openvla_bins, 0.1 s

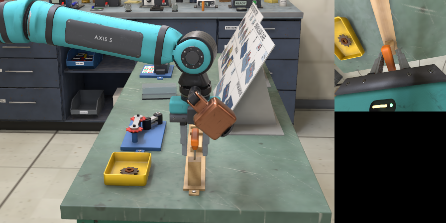R 63 86 1170, 1 94 33, 100 2 -7, 35. Camera 556, -1 -94 -33

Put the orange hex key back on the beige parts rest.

128 127 128 128 128 128 81
